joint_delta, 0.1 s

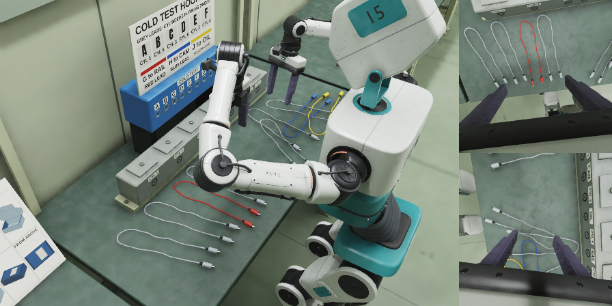R joints 94 50 -73 108 102 -98 -14, 432 -182 205, 3 18 -98, 97 -25 -2, 79. L joints 111 45 -74 104 -66 115 -113, 388 208 314, 0 0 -100, 0 -100 0, 128. Torso joints 303. Base. Camera -123 986 1103, 40 -61 -68, -83 -56 1

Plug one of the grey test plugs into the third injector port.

R504526488511519512397496 L503498501497501503500500 T498
